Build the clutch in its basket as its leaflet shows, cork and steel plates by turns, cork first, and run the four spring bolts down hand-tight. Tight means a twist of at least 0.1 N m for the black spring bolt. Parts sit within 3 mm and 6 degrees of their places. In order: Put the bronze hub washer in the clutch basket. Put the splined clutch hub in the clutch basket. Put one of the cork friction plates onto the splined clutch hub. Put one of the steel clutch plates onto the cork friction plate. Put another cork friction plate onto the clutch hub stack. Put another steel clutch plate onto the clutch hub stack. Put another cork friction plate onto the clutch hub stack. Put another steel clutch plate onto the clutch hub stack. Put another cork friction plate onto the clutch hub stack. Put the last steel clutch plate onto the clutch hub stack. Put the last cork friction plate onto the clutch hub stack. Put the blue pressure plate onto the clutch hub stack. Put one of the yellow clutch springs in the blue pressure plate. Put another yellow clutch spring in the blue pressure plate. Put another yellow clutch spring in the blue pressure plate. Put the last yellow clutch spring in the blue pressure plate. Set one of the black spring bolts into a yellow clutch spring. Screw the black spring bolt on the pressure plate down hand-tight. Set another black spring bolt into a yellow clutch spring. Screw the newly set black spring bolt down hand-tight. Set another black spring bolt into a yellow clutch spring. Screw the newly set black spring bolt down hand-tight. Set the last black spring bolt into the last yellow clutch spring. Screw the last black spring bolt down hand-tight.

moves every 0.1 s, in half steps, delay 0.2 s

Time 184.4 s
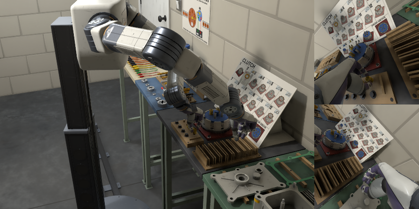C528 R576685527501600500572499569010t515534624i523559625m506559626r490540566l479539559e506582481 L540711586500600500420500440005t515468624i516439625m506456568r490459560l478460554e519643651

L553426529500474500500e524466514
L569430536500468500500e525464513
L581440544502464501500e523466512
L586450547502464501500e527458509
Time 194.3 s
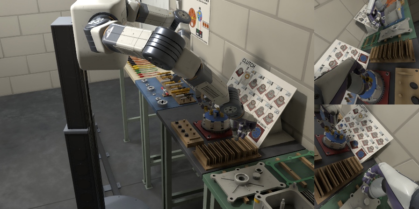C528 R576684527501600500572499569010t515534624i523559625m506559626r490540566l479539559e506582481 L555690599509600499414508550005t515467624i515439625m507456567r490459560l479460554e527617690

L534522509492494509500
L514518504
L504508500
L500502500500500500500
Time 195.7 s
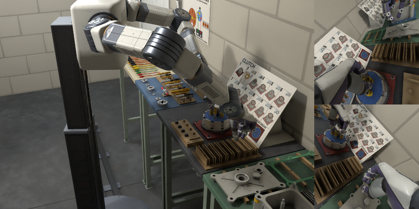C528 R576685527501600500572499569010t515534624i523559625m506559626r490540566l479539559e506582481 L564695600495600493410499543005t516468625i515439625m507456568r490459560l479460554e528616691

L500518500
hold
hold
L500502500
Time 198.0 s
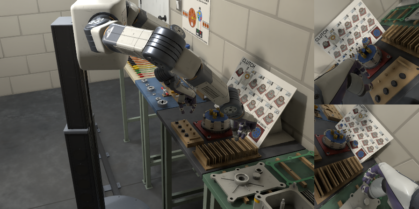C528 R576685527501600500572499569010t515534624i523559625m506559626r490540566l479539559e506582481 L531702609499600497402499480011t515472625i516435625m506456573r490460566l479461559e520635687

L470528508503492499500
L489512503
hold
hold
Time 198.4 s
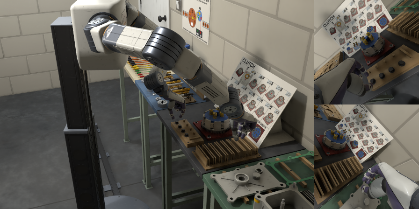C528 R576684527501600500572499569010t515534624i523559625m506559626r490540566l479539559e506582481 L521709611501600500406500467011t515472625i516435625m506456574r490460566l479461559e514644683

hold
L500512500
L500526500t500494500i500504500
L498532499
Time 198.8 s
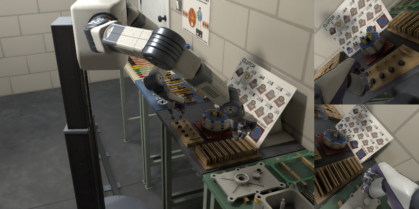C528 R576685527501600500572499569010t515534624i523559625m506559626r490540566l479539559e506582481 L521710611500600500405500467011t515472625i516435625m506456574r490460566l479461559e514645682

L498528499i500504500
L500516500499500502500t500495500i500504500
Lt500495500i500504500
Lt500497500i500505500
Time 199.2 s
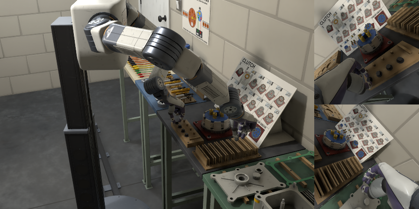C528 R576685527501600500572499569010t515534624i523559625m506559626r490540566l479539559e506582481 L521715611500600500405500467004t515466625i516439625m506456574r490460566l479461559e512647682

L500500500t501494498i501506498
Lt501487495i502512495m500500497r500500497l500500498
L500494500t502481492i503517492l501500497
L501480498i503517493m500500497r500500497
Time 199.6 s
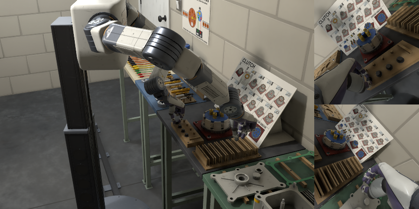C528 R576684527501600500572499569010t515534624i523559625m506559626r490540566l479539559e506582481 L521715611500600500406499467001t515465625i516441626m506456574r490460566l479461559e512647682

L512462500500494500500t502482493m500500497r500500497l501499497e514484499
L528446500500484500500m500500497r500500497
L548438501500468500500m500500497l500500498
L564440501502450501500m500500497r500500497l500500498
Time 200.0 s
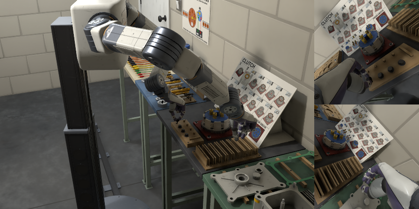C528 R576684527501600500572499569010t515534624i523559625m506559626r490540566l479539559e506582481 L522710611500600499406499465000t515463624i516441625m507456570r490460562l479460556e513646682

L576444501502438501500e515498463
L579448500500432500500m500500497r500499497l500499498e539468454
L581450501501432498500e565428450
L583450501501432498500m500500497l500499498e569410450
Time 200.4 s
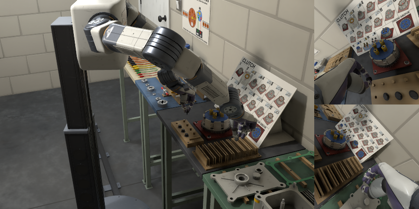C528 R576684527501600500572499569010t515534624i523559625m506559626r490540566l479539559e506582481 L535699611499600500424499435000t515463624i516441625m507456567r490460559l479460553e516644678

L585452502502432501500r499499499e556418452
L585458502499432502500e540434452
L587470503500434500500e527454451
L588484501500438500500m500499499r500499499l500499500e516474446
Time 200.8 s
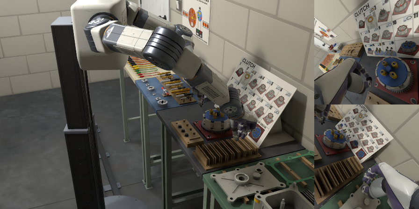C528 R576685527500600500572499569010t515534624i523559625m506559626r490540566l479539559e506582481 L551689612500600500462500408000t515463624i516441625m507456564r490459557l478459551e528629669

L575504503500450500500
L553524501500472500500
L528530503500488500500
hold
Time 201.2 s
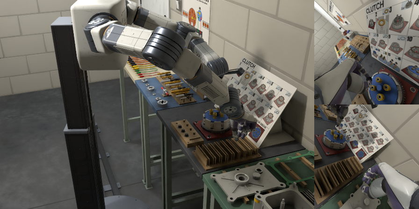C528 R576685527501600500572499569010t515534624i523559625m506559626r490540566l479539559e506582481 L567687612500600500500500400000t515463624i516441625m507455563r490458556l478458551e531623659

L502504501
hold
hold
L503504499
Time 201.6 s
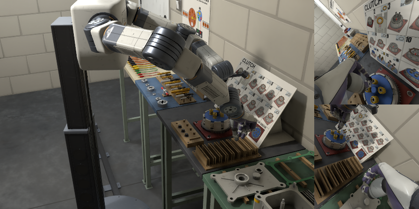C528 R576684527501600500572499569010t515534624i523559625m506559626r490540566l479539559e506582481 L570691612500600499502499400000t515463624i516441625m507455563r490458556l478458551e531624656

L503506499
L503510499
L502510501
L500510500
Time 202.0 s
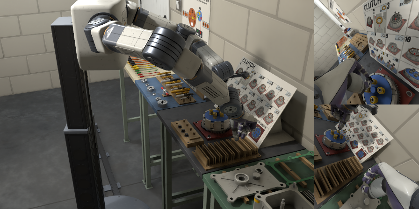C528 R576685527501600500572499569010t515534624i523559625m506559626r490540566l479539559e506582481 L570691612500600500502500400000t515463624i516441625m507455563r490458556l478458551e531625655

L500510500
L500508500
L500506500
hold
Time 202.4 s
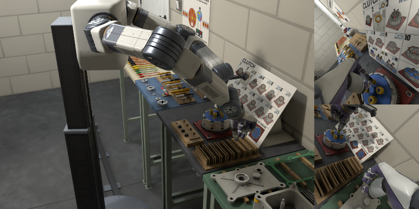C528 R576684527501600500572499569010t515534624i523559625m506559626r490540566l479539559e506582481 L570693612500600499502499400000t515463624i516441625m507455563r490458556l478458551e530625655

L500502500
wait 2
L500504500t502481493i503518493r500499500
L498506499501508498500
L498504499499546497500
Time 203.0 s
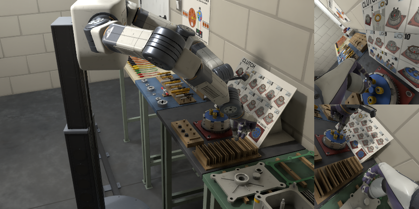C528 R576684527501600500572499569010t515534624i523559625m506559626r490540566l479539559e506582481 L570694612500600499502499400000t515463624i516441625m507455563r490458556l478458551e530626654

L500502500498590499500e512474558
L500500500500616500500
L500500500500622500500
L498500499500622500500e506454587
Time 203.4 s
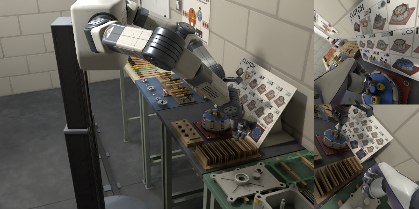C528 R576684527501600500572499569010t515534624i523559625m506559626r490540566l479539559e506582481 L570695612500600499463499407000t515463624i516441625m507455563r490457556l478458551e531624660

L498500499500620500500
L497500501500620500500e495444590
L497500501500622500500
L497502501500624500500e488444574
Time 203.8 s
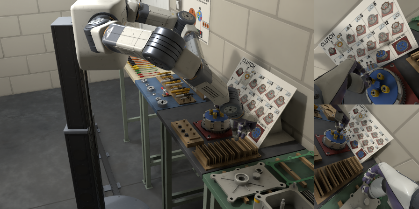C528 R576685527501600500572499569010t515534624i523559625m506559626r490540566l479539559e506582481 L570695612500600500407500464000t515463624i516441625m507455563r490457556l478458551e532615676

L497500501498614499500
L499500502497576501500
L500500500497532501500t502486495i503515495
L502500501t501496499i501505499
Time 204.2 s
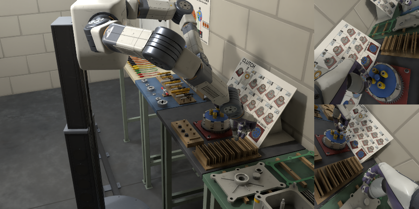C528 R576684527501600500572499569010t515534624i523559625m506559626r490540566l479539559e506582481 L569695612501600501409500542000t515463624i516441625m507455563r490457556l478458551e530605691

L502498501500498500500t500501500i500499500
Lt500503500i499497500
L503500499t499505500i499496500
Lt500508500i500495500m500501505r500502503l501502503
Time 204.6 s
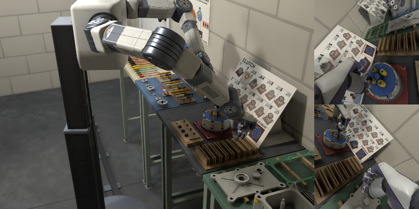C528 R576684527501600500572499569010t515534624i523559625m506559626r490540566l479539559e506582481 L570695612500600500412500548002t515464624i516439626m507455563r490457556l478458551e530603693

Lt500506500i500497500m500501504r500501503l500501503
Lm500501508r500502507l500501504
L500500500500474500500m499500504r500500504l500501502e503506490
L500500500500430500500m499499504r500500504l501502504
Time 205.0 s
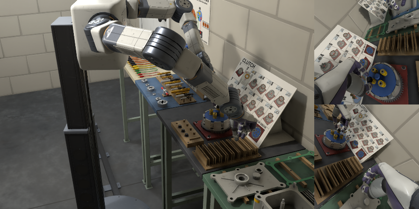C528 R576685527501600500572499569010t515534624i523559625m506559626r490540566l479539559e506582481 L570695612500600500412500548011t515471624i515434626m507456566r490458559l478459554e530603693

L501500498499394502500m500500502r500500502e509550450
L498500499499382502500m500500502r500500502l501501503
L500500500500378500500m500500502e512550417
L500502500502378501500m500500502r500501501l500500502
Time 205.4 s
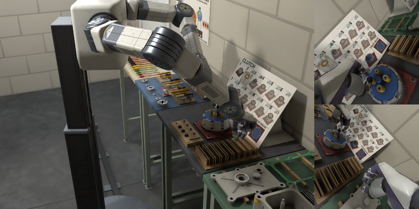C528 R576684528501600500572499569010t515534624i523559625m506559626r490540566l479539559e506582481 L570695612500600499400500500012t515472624i515434626m506456571r490459564l479461558e531608688

L500500500502376501500m500500502r500501501
L498500499502378501500e497548407
L498500499502378501500t500496500i500505500r500500501
L498500499502378501500
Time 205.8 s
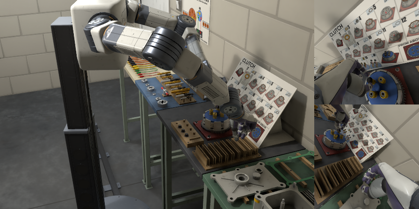C528 R576685527501600500572499569010t515534624i523559625m506559626r490540566l479539559e506582481 L570695612500600498433499426012t515472624i515434626m506456573r490460565l479461560e532619672

L497502501501402503500i500505500e491524434
L498502499502446501500t500497500i500506500
Lt500497500
Lt500497501i500502500
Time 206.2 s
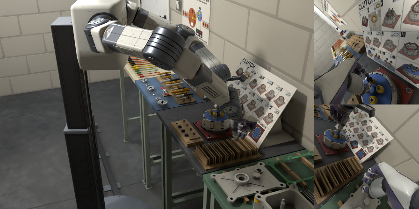C528 R576685527501600500572499569010t515534624i523559625m506559626r490540566l479539559e506582481 L570695612500600499499499400005t515468624i516439626m506456574r490460566l479461560e530626657

L500502500500526500500t500496500i500501499
L500502500500570500500t501494498i502510497r500500499l500500499
L500500500500606500500t501488495i503517494m500500497r500500497l501500497
L500500500500620500500t501486494i503520493e512460582
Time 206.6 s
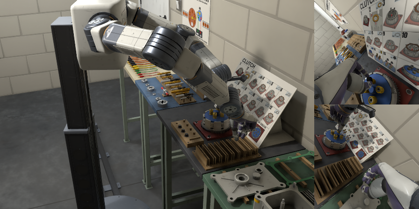C528 R576684527501600500572499569010t515534624i523559625m506559626r490540566l479539559e506582481 L570695612500600499491500400002t515466625i516440626m506456574r490460566l479461560e530626655

L500500500500622500500t501484494i503519493m500500497r500500497
L498500499500622500500t502482493i504519492m500500497r500500497l501500497e504448586
L498498499500622500500i504519492m500500497
L498498499500622500500m500500497r500500497e492448588
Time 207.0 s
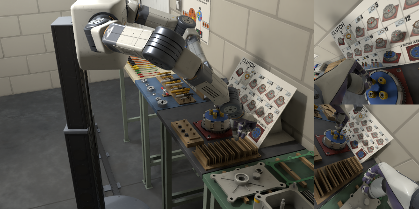C528 R576684528501600500572499569010t515534624i523559625m506559626r490540566l479539559e506582481 L570695612500600500422500438001t515466624i516443626m506456571r490460563l479461557e532619670

L499500497500622500500m500500497r500500497l500500498e489444582
L499500497499622502500
L498498499497596501500t507483494i496518492m500500497r500499497l500499498e492450544
L498498499497552501500t509483494m500500497
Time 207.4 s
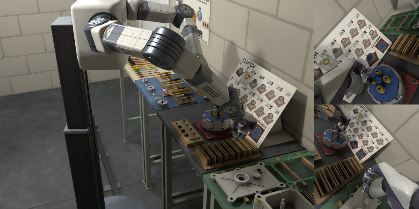C528 R576684527501600500572499569010t515534624i523559625m506559626r490540566l479539559e506582481 L570695612500600501401500517000t512464623i524445625m506456567r490460559l479461554e531609687

Lt505491497i498512495m500500499r500500499
Lt500499500i504502500m500500502r500501501l500501501
L500500500500496500500t499501500i505499500
Lt499503500i503497500
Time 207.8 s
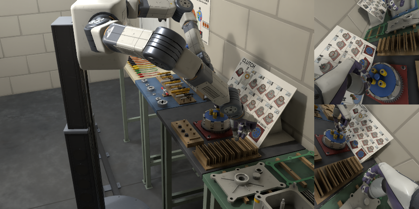C528 R576685527500600500572499569010t515534624i523559625m506559626r490540566l479539559e506582481 L570695612500600500413500549000t512465623i520444626m506456564r491459557l479460552e530602692

L500500500500472500500t501506500i500492499m500500502r500500502l500500502
L502500501499430502500t502507500i496492499m500501505l500500503e503540476
L501500498499394502500t503504501i493494500m500500505r499499504
L501500498500380500500m500500505r500500504e512556428
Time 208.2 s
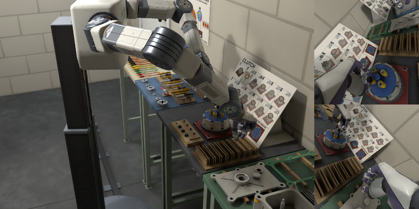C528 R576684527501600500572499569010t515534624i523559625m506559626r490540566l479539559e506582481 L570695612500600500407500538007t512469624i524439625m506456567r491460560l479461554e530603692

L501500498500376500500i496500500m500500503r500500504l501500502
L501500498502376501500t501500500i497500500r500500502e509550407
L500500500502376501500m500500501r500500502l500500502
L500500500502376501500e498544406
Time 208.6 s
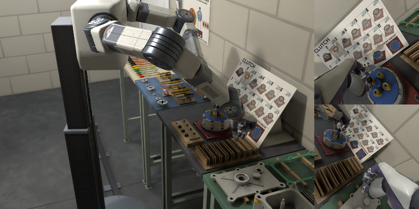C528 R576685527500600500572499569010t515534624i523559625m506559626r490540566l479539559e506582481 L570695612500600498408499460011t514472624i517434625m506456573r491460564l479461557e531614681

L499502502502376501500t501495500i500505500l500500502
L498500499502378501500t500495500i500506500
L498502499502404501500i500506500
L498502499502444501500t500496500i501506500e493510461
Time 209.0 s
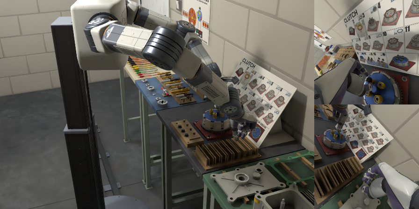C528 R576684527501600500572499569010t515534624i523559625m506559626r490540566l479539559e506582481 L570695612500600499468499405009t515470624i515436626m506456574r490460566l479461559e531623663

Lt500496500i500501500
Lt500498500i500503499
L500500500500526500500t501494498i501510497m500500499l500499499
L500500500500570500500t502487495i503517494m500500497r500500497l501500497
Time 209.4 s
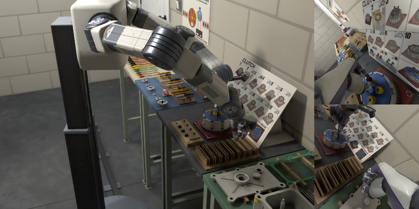C528 R576684527501600500572499569010t515534624i523559625m506559626r490540566l479539559e506582481 L570695612500600500502500400003t515466625i516439626m506456574r490460566l479461560e529627654

L500500500500606500500t502481493i504522492e514468571
L500500500500620500500i504520492m500500497l501500497
L500498500500622500500t501482493i503520492m500500497r500500497l501500497e509452587
L498500499500622500500t501481493m500500497
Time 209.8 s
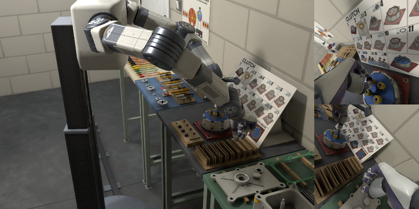C528 R576685527501600500572499569010t515534624i523559625m506559626r490540566l479539559e506582481 L570695612500600500454500411001t516465624i517442626m506456571r491460563l479461557e531624662

L499500497500622500500m500500497r500500497l500500498e497448591
L498500499500622500500m500500497r499500497l500500498
L498498499498622499500e489446582
L497500501497622501500t501483494i503518493m500500497r500499498l500499498
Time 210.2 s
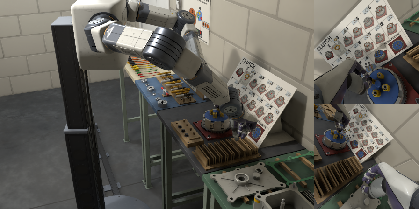C528 R576685527500600500572499569010t515534624i523559625m506559626r490540566l479539559e506582481 L570695612500600501403500475001t515465624i516443625m507456568r491460560l479461554e532615679

L497498501499596502500e493446547
L500498500498552499500i503518493m500500497r500499499
Lt501492498i502510497m500500499
L500500500499500502500t500501500i500501500m500500501r500501501l500501501
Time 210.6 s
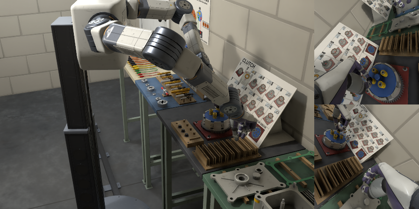C528 R576685528501600500572499569010t515534624i523559625m506559626r490540566l479539559e506582481 L570695612500600501411500546001t516464624i516442626m507456565r491460558l479460552e530604692

Lt500502500i500498500
Lt500504500i500497500m500500502
L500500500500498500500t500507500i500494499m500500502r500500502l500500502
Lt500505500i499494499m500501505r500500503l500500503
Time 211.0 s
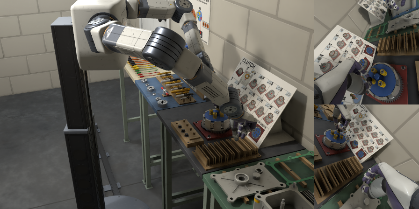C528 R576684527501600500572499569010t515534624i523559625m506559626r490540566l479539559e506582481 L570695612500600500412500548004t515466624i516440626m507456565r491460558l479461553e530603693

Lm500501505l501501503
L502500501500492500500i500498500m500500505r500500502l500500502
L502500501500454500500m499500504r500500502l500500502e501524487
L500500500500412500500i500501500l500500502
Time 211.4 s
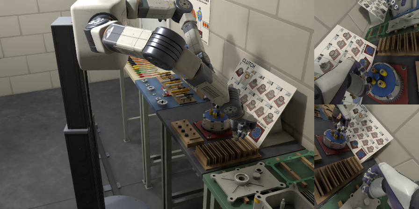C528 R576684527501600500572499569010t515534624i523559625m506559626r490540566l479539559e506582481 L570695612500600500412500547011t515472624i515434625m507457570r491461561l479462556e530603693

L499500497500386500500m500500502r500500502e510558436
L499500497500378500500r500500502l501500502e513554419
L501500498500376500500
L500502500502378501500r499500502e504552407
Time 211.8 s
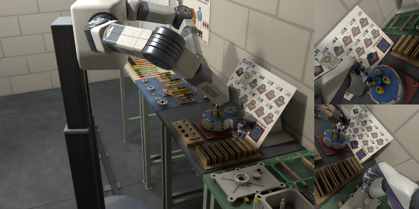C528 R576684528501600500572499569010t515534624i523559625m506559626r490540566l479539559e506582481 L570695612500600499400500490011t515472624i515434625m506457573r491461564l479462558e530611687

L499502502502378501500r499499501
L497500501502378501500t499496500i500504500e494542408
L497500501502376501500
L498500499502384501500t500496500i501505500
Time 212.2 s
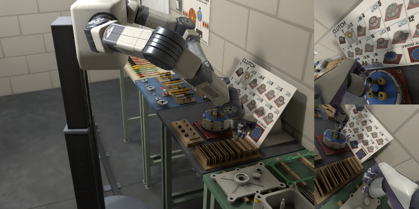C528 R576684527501600500572499569010t515534624i523559625m506559626r490540566l479539559e506581481 L570695612500600499440499420011t515472624i515434625m507457574r490460565l479461559e531621670

L498502499502422501500t500496500i500505500
L498502499502466501500i500505500
Lt500497500i500502500
L499500502500508500500i501504499
